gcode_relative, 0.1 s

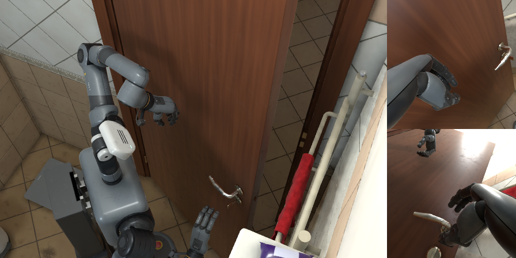R 335 -120 1023, 73 65 -20, 11 17 98, 58, tips 17 9 123, 27 84 124, 6 84 125, -16 84 121. L 286 166 1283, -1 1 -100, -100 1 1, 14, tips 17 -31 124, 25 -62 125, 6 -62 125, -14 -62 121. Camera 79 -786 2760, 16 51 -85, 94 -35 -3

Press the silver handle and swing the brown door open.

M2
